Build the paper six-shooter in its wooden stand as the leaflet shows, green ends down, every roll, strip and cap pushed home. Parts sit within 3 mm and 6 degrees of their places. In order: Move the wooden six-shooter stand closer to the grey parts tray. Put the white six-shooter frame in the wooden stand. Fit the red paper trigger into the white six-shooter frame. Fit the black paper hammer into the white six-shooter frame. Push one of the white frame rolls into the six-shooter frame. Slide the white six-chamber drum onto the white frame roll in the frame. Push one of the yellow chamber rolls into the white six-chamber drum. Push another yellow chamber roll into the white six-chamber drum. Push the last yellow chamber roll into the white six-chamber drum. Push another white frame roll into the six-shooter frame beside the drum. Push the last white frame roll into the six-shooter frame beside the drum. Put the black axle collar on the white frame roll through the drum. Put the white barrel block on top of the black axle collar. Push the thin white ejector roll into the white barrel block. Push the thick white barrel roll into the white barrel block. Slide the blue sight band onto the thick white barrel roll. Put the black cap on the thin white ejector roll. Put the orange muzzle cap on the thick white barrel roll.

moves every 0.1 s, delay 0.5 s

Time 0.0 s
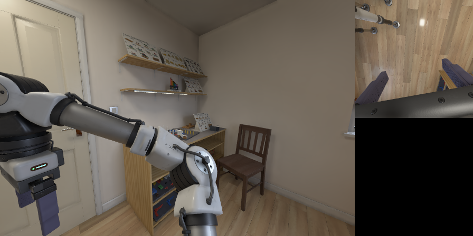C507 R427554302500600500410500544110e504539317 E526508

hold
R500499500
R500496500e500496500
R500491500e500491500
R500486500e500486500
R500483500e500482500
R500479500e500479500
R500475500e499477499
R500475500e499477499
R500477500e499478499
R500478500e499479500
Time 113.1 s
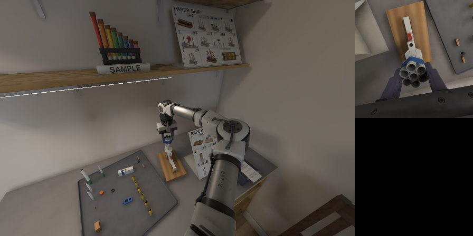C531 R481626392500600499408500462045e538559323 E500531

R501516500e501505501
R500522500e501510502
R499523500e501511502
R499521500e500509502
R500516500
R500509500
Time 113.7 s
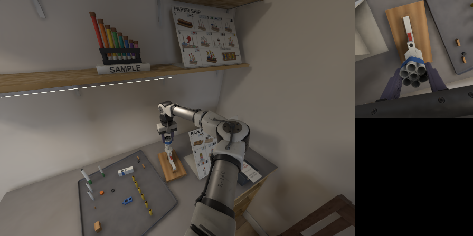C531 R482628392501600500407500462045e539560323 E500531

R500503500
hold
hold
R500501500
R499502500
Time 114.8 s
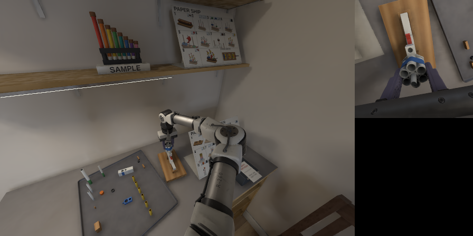C531 R481640392500600499407500462045e539565324 E500531

hold
hold
hold
hold
R500500500500500500514
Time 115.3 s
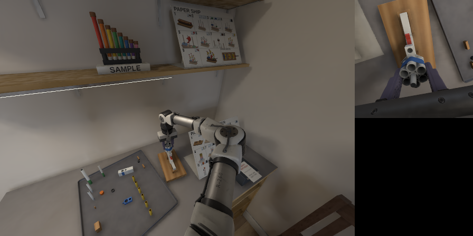C531 R481641392500600500407500462045e539566324 E500531

R500500501500500500506
hold
R500500500
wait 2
R500496500
R500486500
R500476500
R500469500
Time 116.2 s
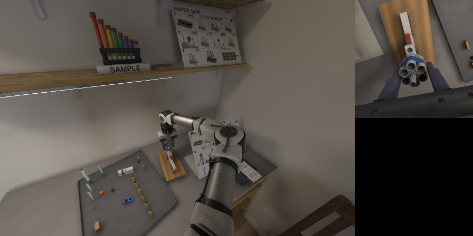C531 R481641392500600499407500462051e539566325 E500531

R499470499e499484496
R495480495500498500500e499487497
R488492487500494500500e500493498
R481504478500491500500e502498498
R474512470500488500477e501500499
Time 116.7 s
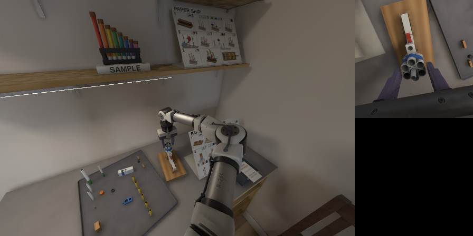C531 R481635392500600500408500462051e539563324 E500531

R468515465500485500500e498502502
R465516463500484500500e495503504
R465517462499484500500e492505506
R465518461499484501500e489505507
R465517460500484501500e488504507
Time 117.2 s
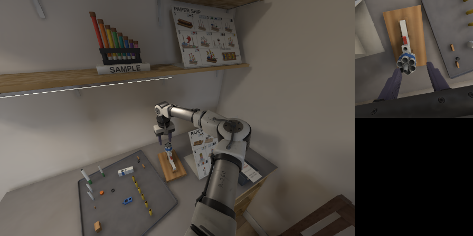C531 R476627387500600500411500455051e539558322 E500531

R466516461500484500500e485506509
R465516462500484500500e480507511
R467518466500486500500e479508511
R474523474500489500500e482512510
R483526483499492500500e486513508
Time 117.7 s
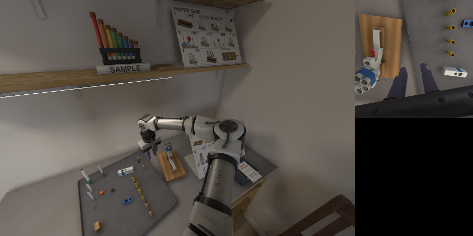C531 R460635369501600500426500433028e536560325 E500531

R491524490
R497519496500499501500
R499509499
hold
R500500500
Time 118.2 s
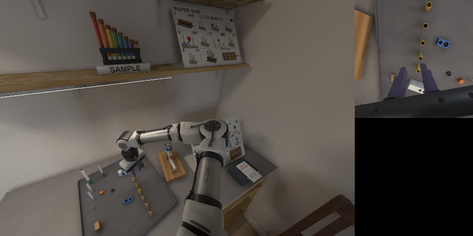C531 R441646348501600501449501414028e526564330 E500531

hold
R500503500500500500492
R500511502
R500517503
R500519502
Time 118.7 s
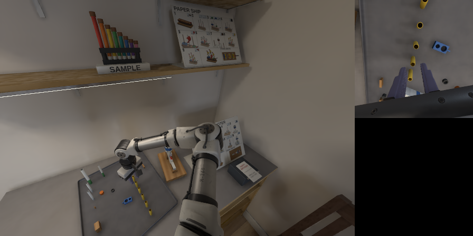C531 R438654345500600500452500412028e523568332 E500531

R500516500
R500508500
Re498497500
R500500500
R500500500500500500494
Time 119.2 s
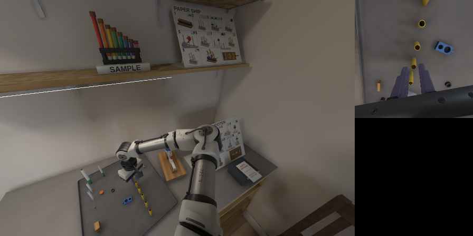C531 R438659346500600500452500412020e523571332 E500531

hold
R500500500
R500500500500500499504
hold
hold
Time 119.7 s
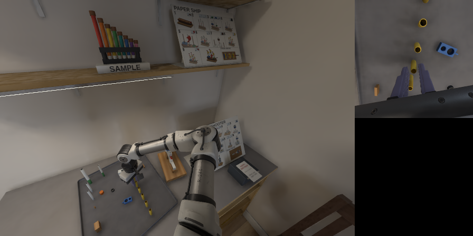C531 R438662346500600500452500412020e522572333 E500531

R500500500500500500496
hold
R500500500500500500497
hold
hold
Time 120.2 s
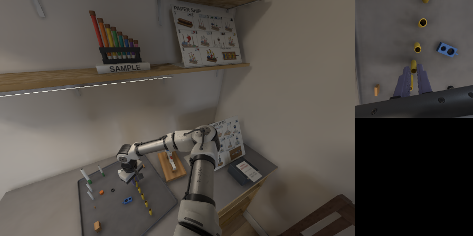C531 R438662346501600500452500412014e522572333 E500531

hold
R500500500500500500504
hold
R500499500500500501497
R500499500500500501496
R500500500
hold
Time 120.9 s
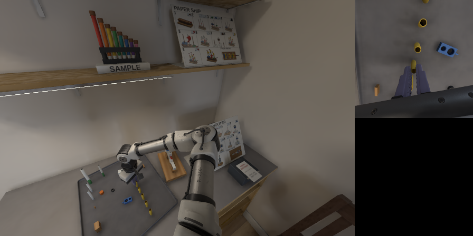C531 R438662346501600500452500412010e521572333 E500531

hold
hold
hold
hold
R500487500
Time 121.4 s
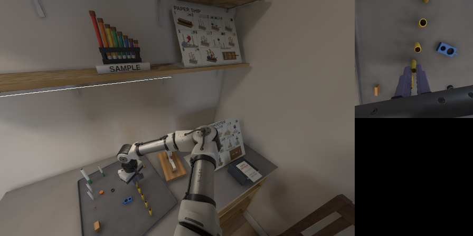C531 R438662346500600500452500412011e522572333 E500531

R501472502500500499496
R504461507500502500504e506479495
R509458513500504500500e510477493
R517463524500508500500e515481491
R526470533499513500504e518487490
R531476537499515500500e518490490
R533479538500515500500e518492490
R533480538501515500500e515493491
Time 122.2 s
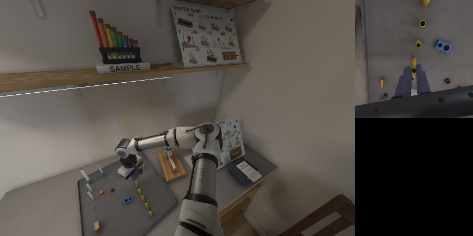C531 R439652347500600500451500413010e524567331 E500531

R533480538500516500500e510493493
R533480539500516500500e507495495
R533480539500515500500e505496496
R532480539500515500500e501496498
R530481537501515500500e498496500
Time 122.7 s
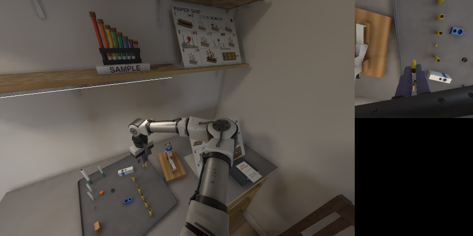C531 R452636364500600499433499426010e533560326 E500531

R525485531501512500500e497498501
R520491524501509500500e497500502
R512502514500506499500
R505510506
R501509502
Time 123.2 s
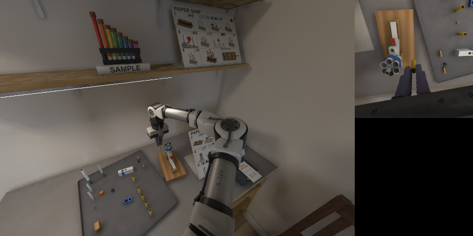C531 R471625385499600499414499449010e536557324 E500531

hold
hold
hold
R500501499
R501503498
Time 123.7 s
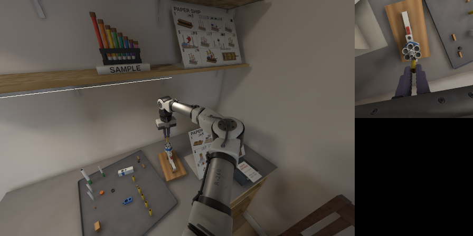C531 R480622396499600500407499462010e535558325 E500531

R501504498
R501504500
R500505500
R500505500
R500504500
hold
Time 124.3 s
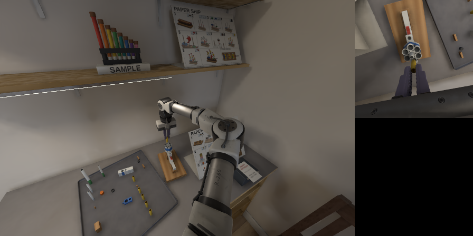C531 R480624396499600500407499462010e536559324 E500531

hold
hold
R500508499
R500515499
R500518500e501507501
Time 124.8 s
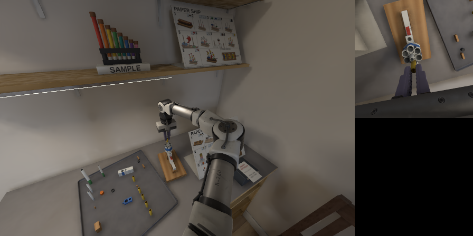C531 R480626396499600500407499462010e536560325 E500531

R500515500e501504500
R499508499
hold
R500500500
hold
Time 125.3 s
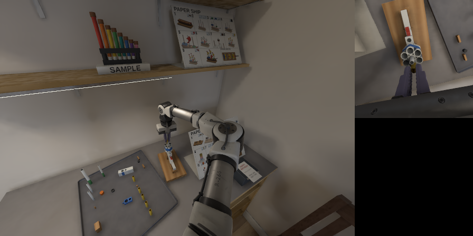C531 R480631395499600500407499462010e536562325 E500531

R500500501500500500515
R500500500500500500507
R500500500
hold
hold
hold
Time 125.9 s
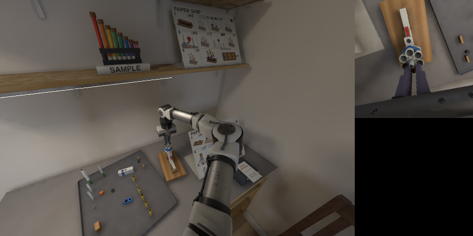C531 R480634395499600500407499462010e536563325 E500531

R500498500
R500488499
R498477497
R493477488500501500500
R488484479500503500511e504484493
R482498469500504500500e506486492
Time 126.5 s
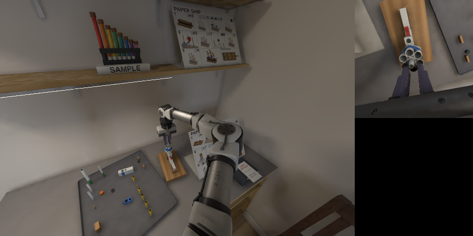C531 R480634395499600500407499462017e536564325 E500531

R476510462500504500500e506493494
R474516457500504500500e504495496
R474517455499504500500
R474517455499505500500
R473518456500505500500e495498502
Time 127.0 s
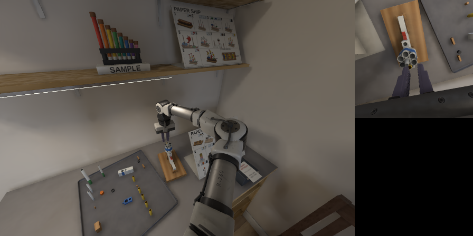C531 R477625390499600500407499464017e537558323 E500531

R473519456500504500500e491497504
R473518457499504500500e488499506
R472518457499505500500e485500508
R473518459500505500500e482504510
R479521467500503500500e484506510
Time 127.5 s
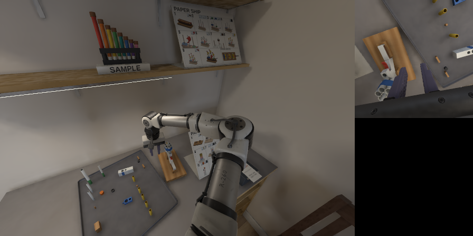C531 R463632368500600500404500472028e539555321 E500531

R486526476499502500500e487509509
R493525486
R498521494
R500512498
R500504500
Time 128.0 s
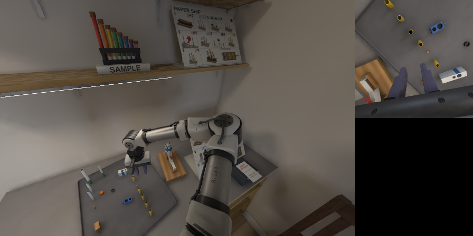C531 R448642344500600501402501480028e531555325 E500531

hold
hold
R501509500500501501492
R501518500501501501500
R500520501
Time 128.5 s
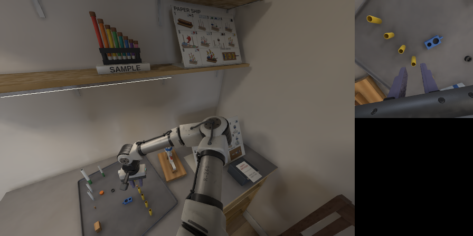C531 R444654337501600500402501482028e527560329 E500531

R499517500e494508504
R500511500e497503502
hold
hold
R500499500500500500494
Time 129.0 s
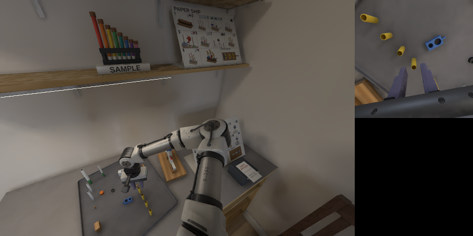C531 R445659337500600500401500483028e527563329 E500531

hold
R500500500500500500496
hold
hold
hold
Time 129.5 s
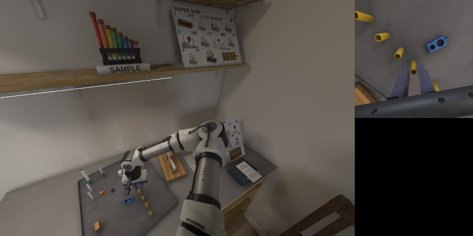C531 R444663338500600501401500483014e526565330 E500531

R501486500
R502471502500500500496
R504461505500502500504e510476490
R507458510500505500504e510475488
R513463522500511500500e518491489
R520471533499515500500e523505491
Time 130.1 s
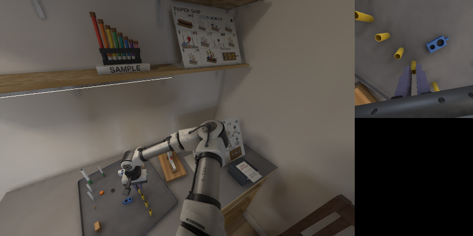C531 R445662338500600501401500483011e526565330 E500531

R526477539499518500500
R527479541500519500500
R527479541501519500500
R527479540501520500500e507492493
R528479541501520500500e505491494
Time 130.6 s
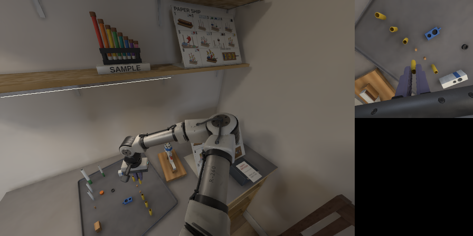C531 R448643343499600501400500491010e532556325 E500531

R529478541501519500500e505501497
R528479540500518500500e504510501
R526482538500518500500
R520486532501515500500
R515492523501511499500
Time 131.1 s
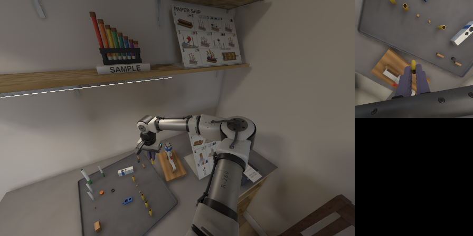C531 R462631364499600501404499527010e540555320 E500531

R509502512
R504510505500502500500
R501509502
hold
hold
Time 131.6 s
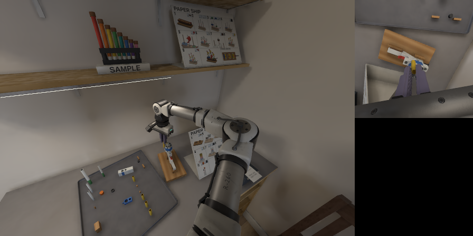C531 R477621385499600501418498557010e541556320 E500531

hold
hold
R500502499502500499500
R499503498503500499500
R499504499503500499500
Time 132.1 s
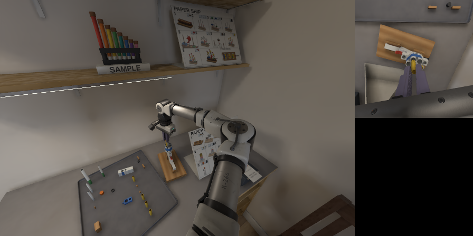C531 R479623388499600501421499561010e541558321 E500531

R500504500
R500505500500500500500
R500505500e499499500
R500505500
R500504500
hold
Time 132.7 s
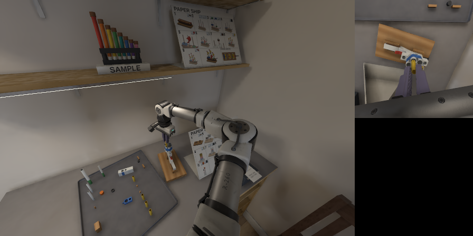C531 R479624388501600505421498561010e542558321 E500531

hold
hold
R500508500
R500516501
R499518501
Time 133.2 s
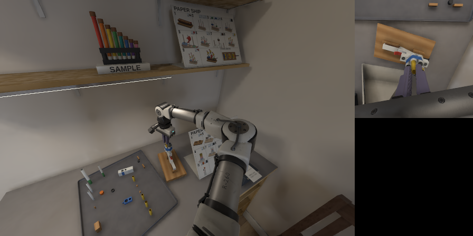C531 R479626388501600505421498561010e541558321 E500531

R499514501
R500508500
hold
hold
hold
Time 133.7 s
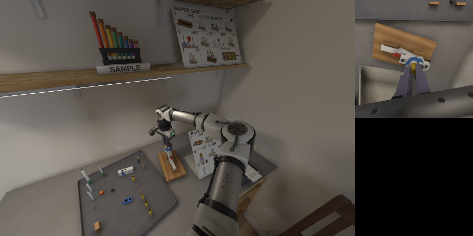C531 R479631388501600505421498561010e542560321 E500531

R500500500500500500514
R500500500500500500507
hold
hold
hold
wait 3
